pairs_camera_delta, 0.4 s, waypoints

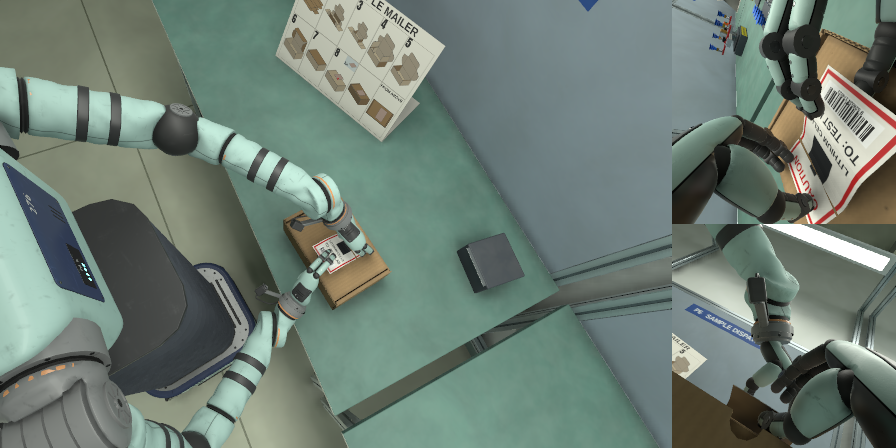R -22 75 887, 55 -62 55, 35 -43 -83, 19, tips 13 22 104, 17 54 105, 3 53 105. L 47 40 925, 15 9 98, -67 -72 17, 34, tips 13 -16 104, 18 -62 105, 3 -62 105. Base. Camera 971, 12 -33 -94

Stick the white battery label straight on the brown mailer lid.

R: position x=-6 y=+4 z=-1 grip=-4 thumb thumb_x=+1 thumb_y=+3 thumb_z=+1 index index_x=+0 index_y=+0 index_z=+0 middle middle_x=+0 middle_y=+0 middle_z=+0 | L: position x=-1 y=+1 z=+3 rotation rx=+0.3 ry=-0.4 rz=+0.2 grip=+2 thumb thumb_x=+0 thumb_y=+0 thumb_z=+0 index index_x=+1 index_y=-3 index_z=+0 middle middle_x=+0 middle_y=+0 middle_z=+0 | base forward=+0 left=+0 turn_left=+0.0
